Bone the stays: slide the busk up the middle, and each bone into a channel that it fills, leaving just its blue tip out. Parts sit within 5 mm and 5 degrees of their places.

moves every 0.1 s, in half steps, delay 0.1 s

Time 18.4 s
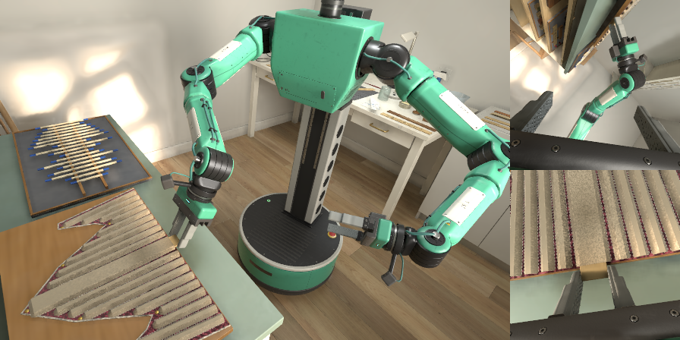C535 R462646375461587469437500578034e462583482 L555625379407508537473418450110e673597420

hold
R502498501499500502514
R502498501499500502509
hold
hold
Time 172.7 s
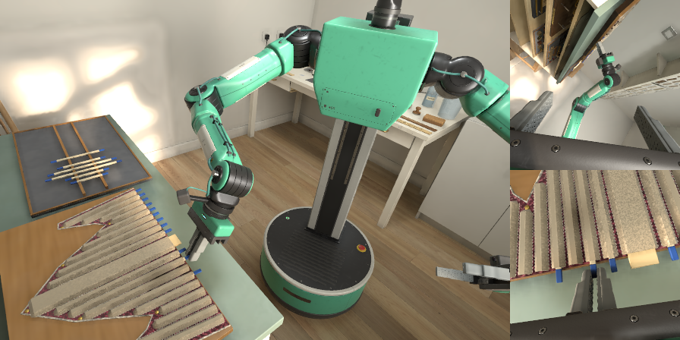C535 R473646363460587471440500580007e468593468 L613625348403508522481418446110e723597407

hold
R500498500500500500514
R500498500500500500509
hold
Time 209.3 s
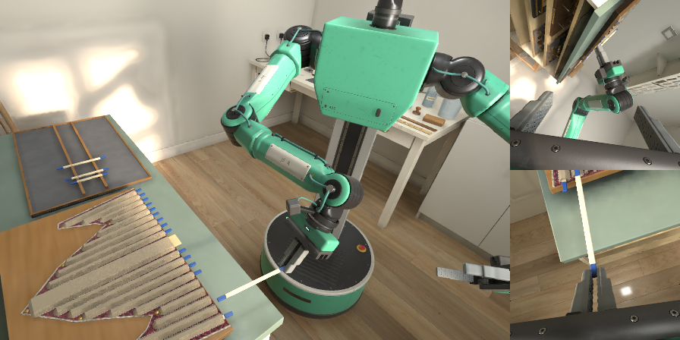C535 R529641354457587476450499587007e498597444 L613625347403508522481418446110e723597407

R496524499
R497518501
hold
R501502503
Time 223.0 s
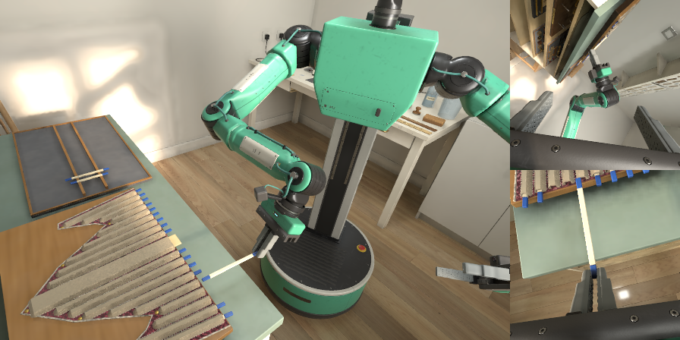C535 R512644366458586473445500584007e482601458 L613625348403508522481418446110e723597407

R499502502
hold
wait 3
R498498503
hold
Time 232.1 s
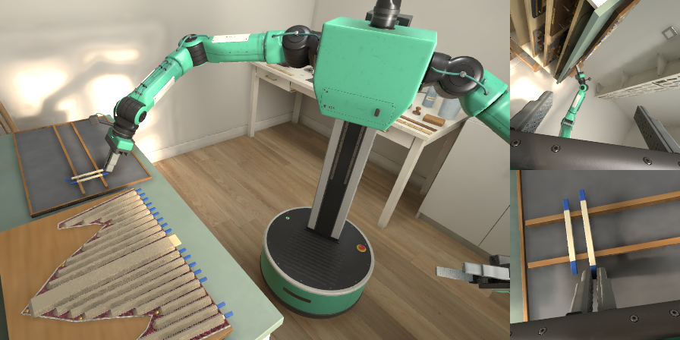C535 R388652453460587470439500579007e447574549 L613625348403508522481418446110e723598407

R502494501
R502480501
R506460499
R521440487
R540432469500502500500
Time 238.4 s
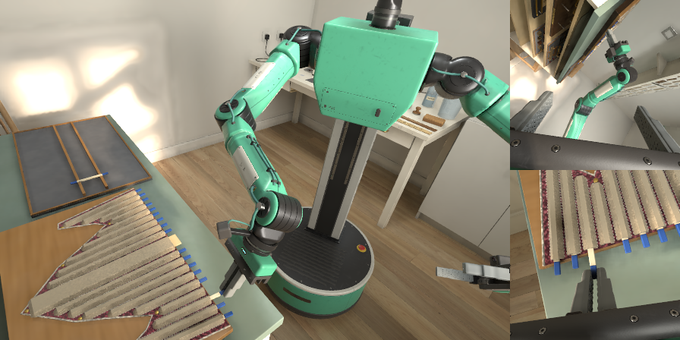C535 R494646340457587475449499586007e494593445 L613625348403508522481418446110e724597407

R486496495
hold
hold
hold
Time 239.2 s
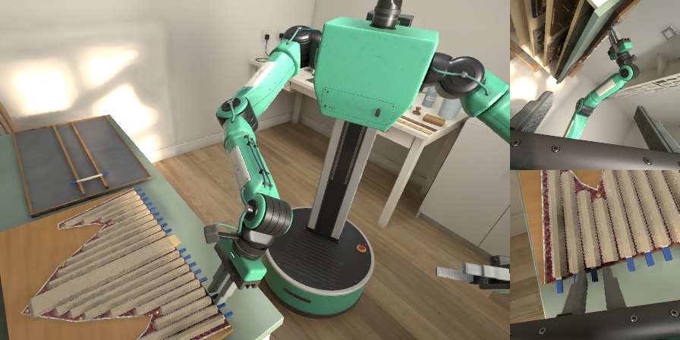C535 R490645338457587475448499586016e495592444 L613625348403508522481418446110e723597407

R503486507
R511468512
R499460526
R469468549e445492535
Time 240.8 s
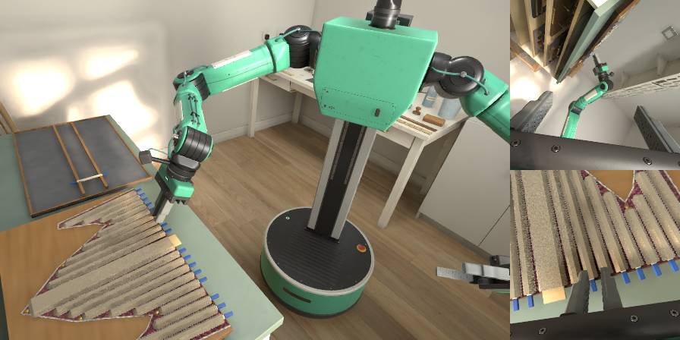C535 R446638388458587472444500583016e454591493 L613625348403508522481418446110e723597407

R428502584500498500500
R426502583500496500500
R424502583
R423500585500498500500e486472578
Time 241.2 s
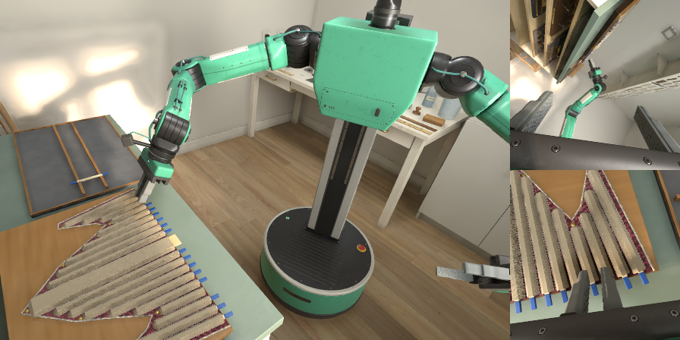C535 R430639406459587471442500582016e448588513 L613625348403508522481418446110e723597407

R425496585e489466577
R429494582500498500500
R429496582
R428502581500498500500
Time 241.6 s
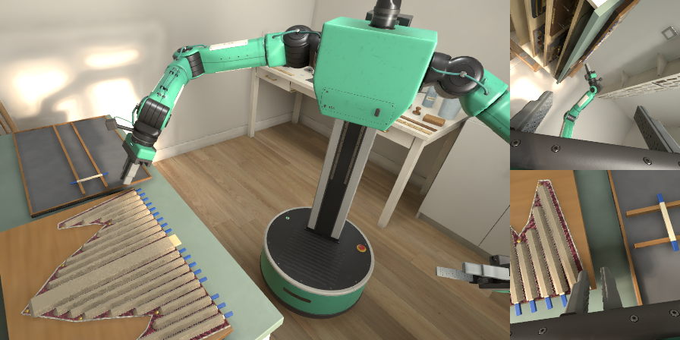C535 R413639424459587471441500581016e446581530 L613625348403508522481418446110e723597407

R423512581500498500500
R423522578500498500500
R429524568500498500500
R443522555
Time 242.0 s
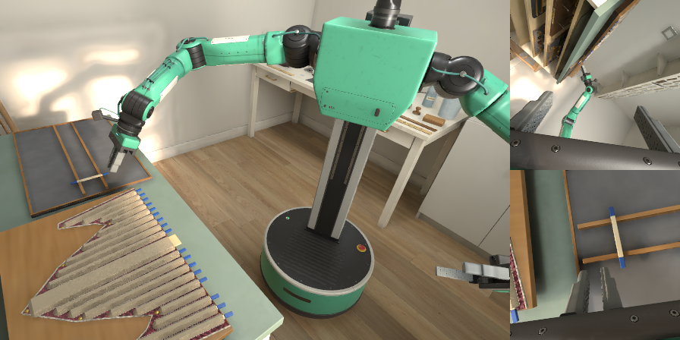C535 R396642441460587470440500580016e446576543 L613625348403508522481418446110e723597407

R465516537
R485506519
hold
hold
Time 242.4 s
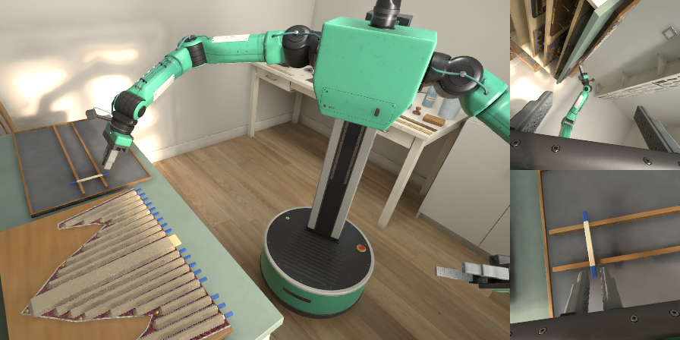C535 R390645447460587470440500580016e447575547 L613625348403508522481418446110e723597407

hold
hold
R503498499
R506498499
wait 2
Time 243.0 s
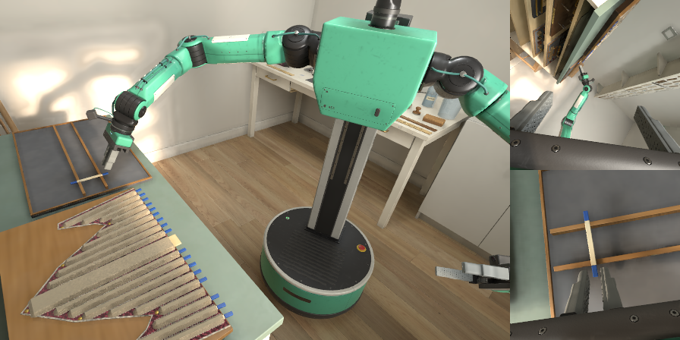C535 R390645447460587470440500580016e447575547 L613625348403508522481418446110e723597407

hold
R500510500
R498522499
R501528498
R500526500
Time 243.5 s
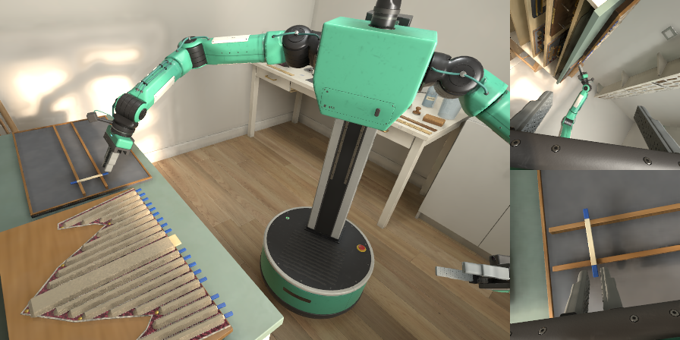C535 R390648447460587470440500580016e447576546 L613625348403508522481418446110e723597407

R500516500
R500506500
hold
hold
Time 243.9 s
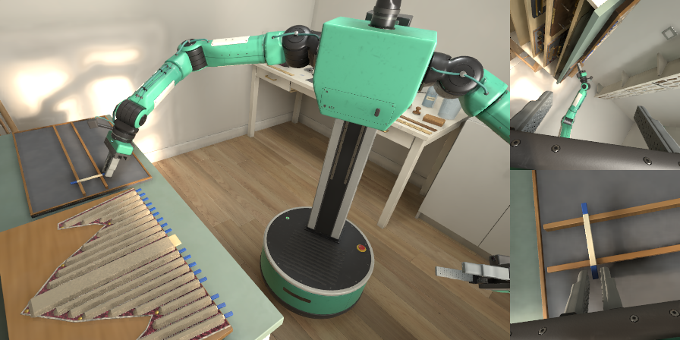C535 R390652446460587470440500580016e447578545 L613625348403508522481418446110e723597407

R501498503500500500484
hold
hold
hold
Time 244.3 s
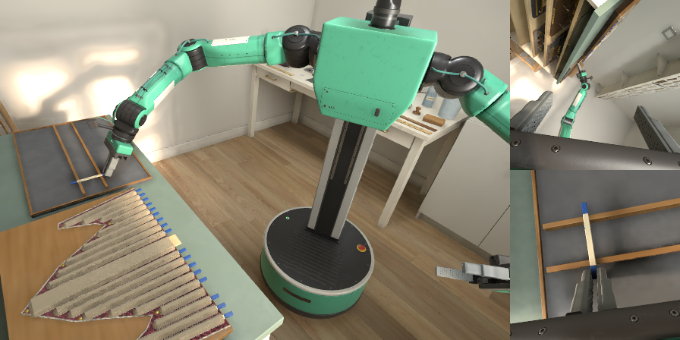C535 R390652446460587470440500580007e447578545 L613625348403508522481418446110e723597407

R502496501
R502480501
R507462497
R521440483e497484498
R541430468e496484492
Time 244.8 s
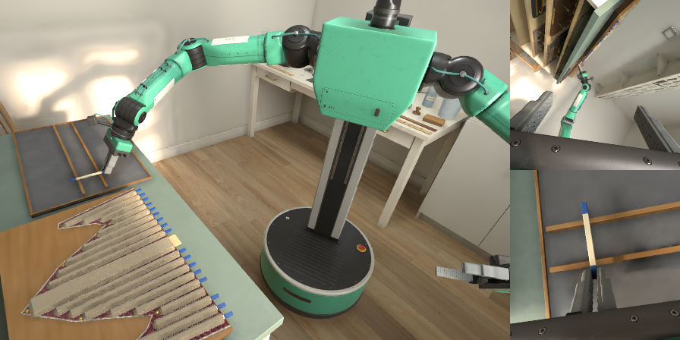C535 R390649446460587470440500580007e447577546 L613625348403508522481418446110e723597407

R565450450e494496477
R585482439500502500500
R591498431
R590504433500502500500
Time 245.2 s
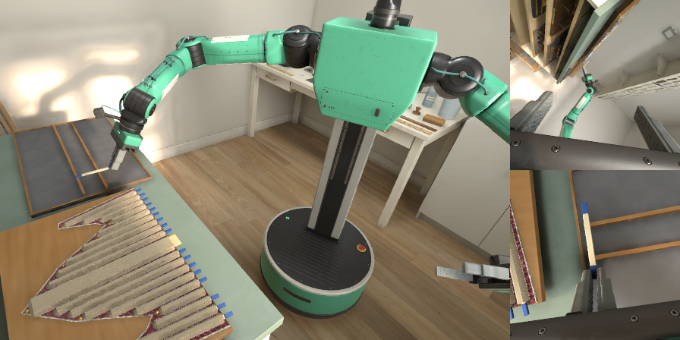C535 R403639436460587470440500580007e446576542 L613625348403508522481418446110e723598407

R591506434500502500500
R592504437500502500500
R590500436
R591498431500502500500e507528422
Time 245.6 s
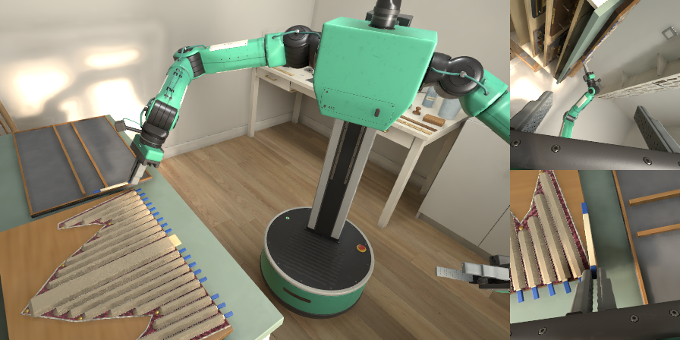C535 R423640421459587471441500581007e446582530 L613625348403508522481418446110e723598407

R592496429e511526416
R595496429500502500500e516528412
R592498432e521528413
R587498433500502500500e524524412
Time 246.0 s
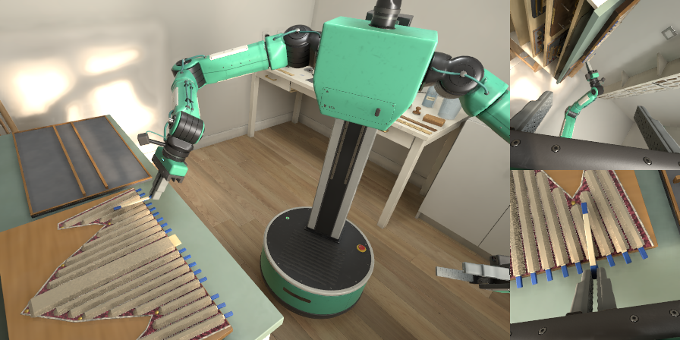C535 R443640406459587472443499582007e448588513 L613625348403508522481418446110e723597407

R583498435
R583500435500502500500
R586500438
R586500442497502501500e541516419
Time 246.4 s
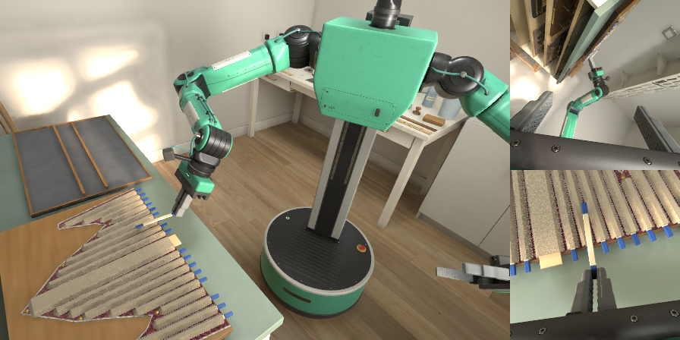C535 R461640391459587473444499583007e454593494 L613625348403508522481418446110e723597407

R586500442e544512418
R585500439500502500500e551510414
R589498437e560510412
R591494434e564504413
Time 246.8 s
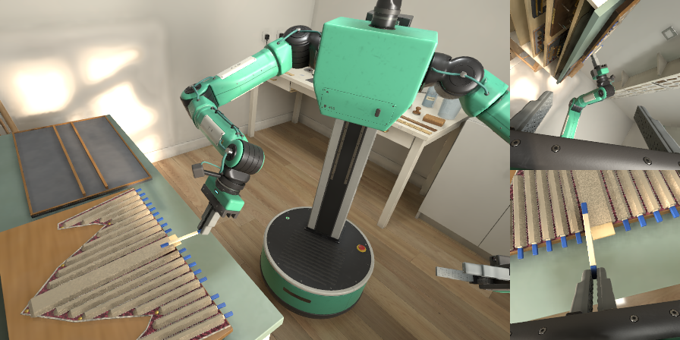C535 R480640377458587473445499584007e464597477 L613625348403508522481418446110e723597407

R591496434498502499500e569502416
R590496436e574500420
R579496445e569498431
R559500456
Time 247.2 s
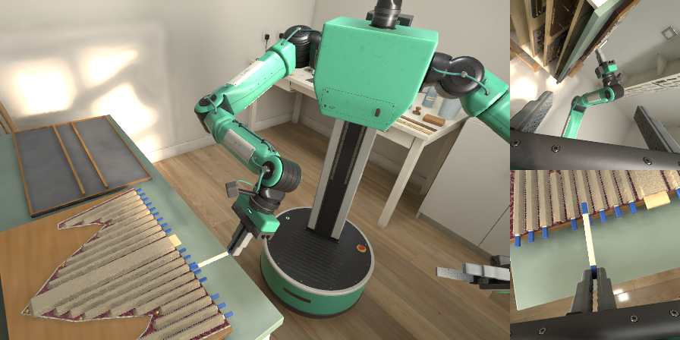C535 R500640362458587474446500584007e479597459 L613625348403508522481418446110e723597407

R530510474
R507522493
R496526502
R495520504500502500500
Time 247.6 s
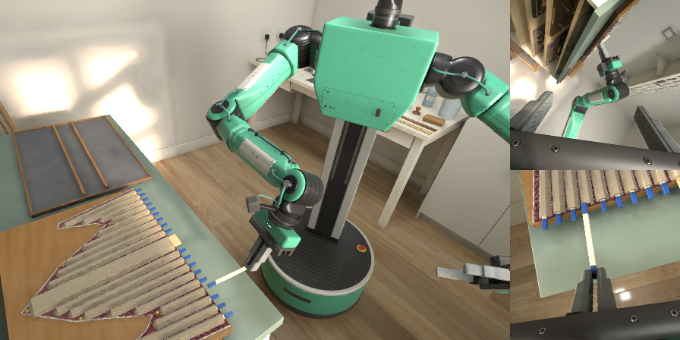C535 R508642355458587473446500584007e487598452 L613625348403508522481418446110e723597407

R498510503
R499502502
hold
hold
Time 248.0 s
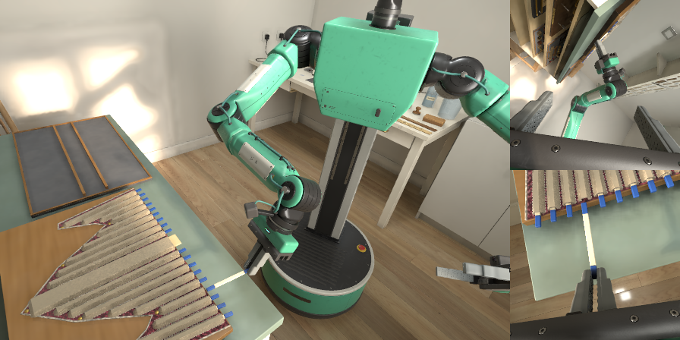C535 R508646355458587474447500585007e487599452 L613625348403508522481418446110e723597407

hold
hold
R498498503
R497498505
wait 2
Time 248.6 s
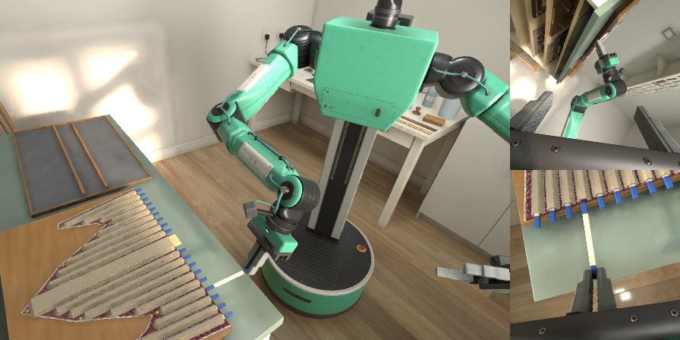C535 R507646356458587474447500585007e487599453 L613625348403508522481418446110e723597407

hold
R498496503
R497496505
R491496503
R488498499
R486498495
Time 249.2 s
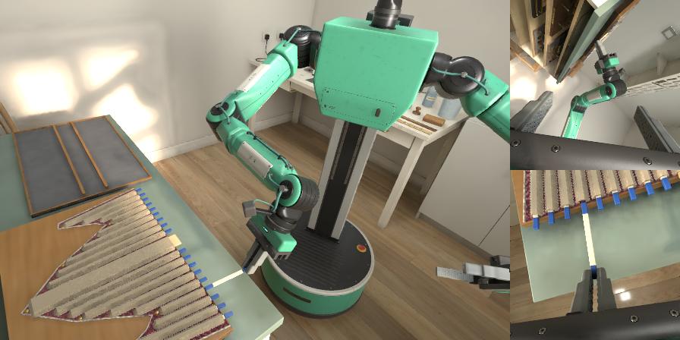C535 R506645356458587474447500585007e486599453 L613625348403508522481418446110e723597407

R486498495
R491498499
hold
hold
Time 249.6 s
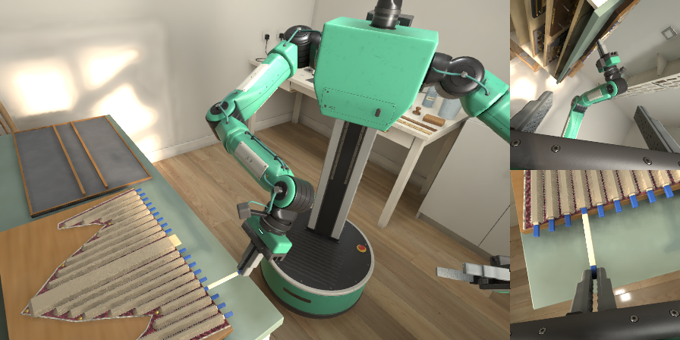C535 R504645355458587474447500585007e486599453 L613625348403508522481418446110e723597407

R478498490
R455500474
R436500456e512478479
R430500450e518474474
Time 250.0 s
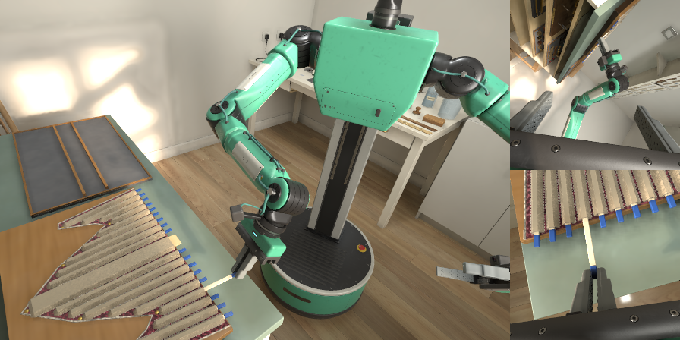C535 R499646352458587474447499585007e487598452 L613625348403508522481418446110e723597407

R444498462e516480480
R467500480
R487500494
hold
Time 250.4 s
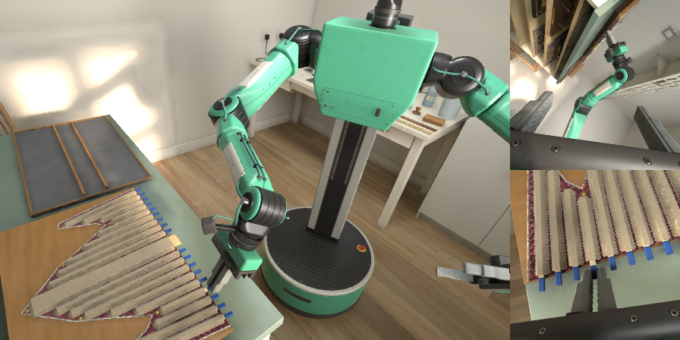C535 R488646344458587474447499585007e489594448 L613625348403508522481418446110e723597407

hold
R500500500499498502514
R500500500499498502508
R501496503
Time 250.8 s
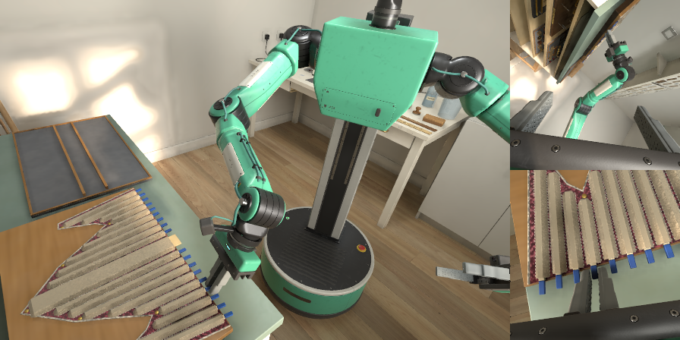C535 R488646343457587474447499585019e489593448 L613625348403508522481418446110e723597407

R507480507498500499500
R515458517498500499540
R521436526500500500540
R523426537500498500540
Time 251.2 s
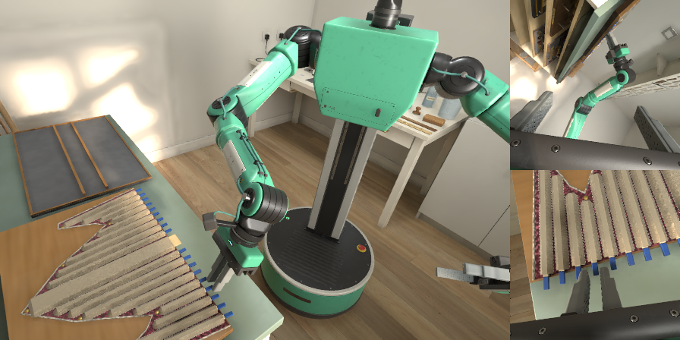C535 R489642344458587473447500585018e487593449 L613625347403508522481418446110e724597407

R521428558500496500540e459482525
R517434577500496500540e448484537
R516434586500494500534
R518432590501494498500
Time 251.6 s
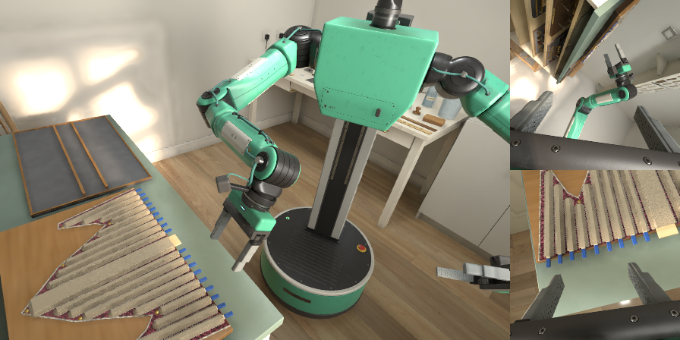C535 R494627356458586472445500583095e478589455 L613625348403508522481418446110e723597407

R520436588503494499500
R521440587503494499500
R518444583501494498500e465480534
R515446578500494500500e461456532
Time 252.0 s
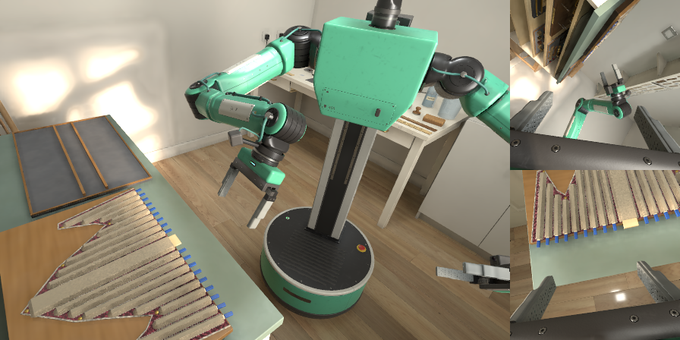C535 R498613374460586470440500580110e468587465 L613625348403508522481418446110e723597407

R510458563e467446523
R508472542503498499500e474448516
R504486522
hold
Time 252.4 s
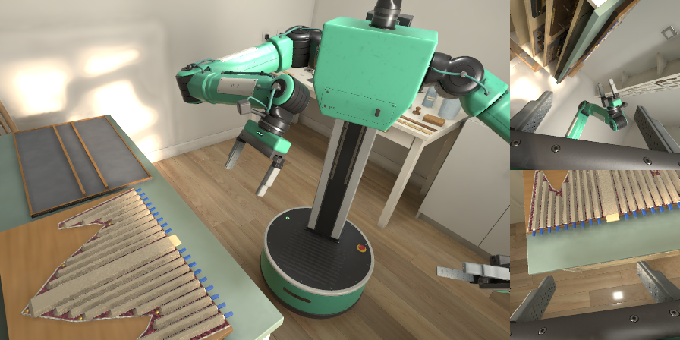C535 R501605386460586468438500578110e461577471 L613625348403508522481418446110e723597407

hold
hold
hold
hold
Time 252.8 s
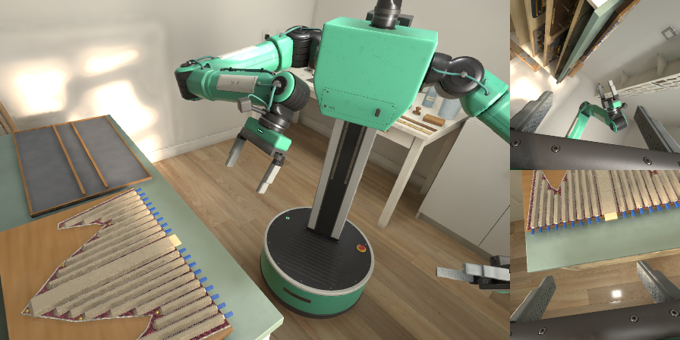C535 R501604388461587469438499578110e461576471 L613625348403508522481418446110e723597407

hold
hold
hold
hold
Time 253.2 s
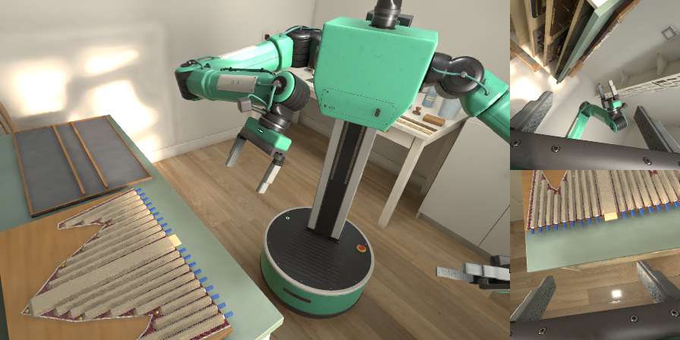C535 R501604388461587469438499578110e461576471 L613625348403508522481418446110e723597407

hold
hold
hold
hold
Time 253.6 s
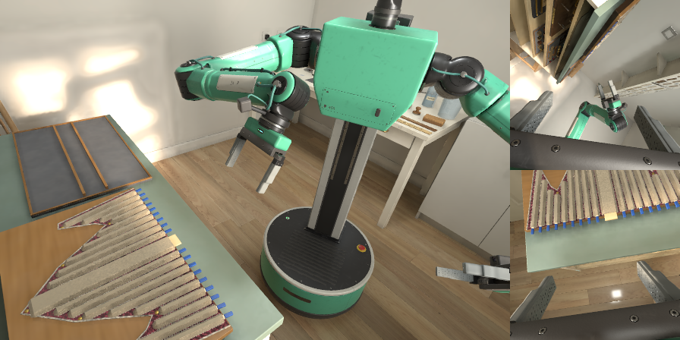C535 R501604388461587469438499578110e461576471 L613625348403508522481418446110e723597407

done
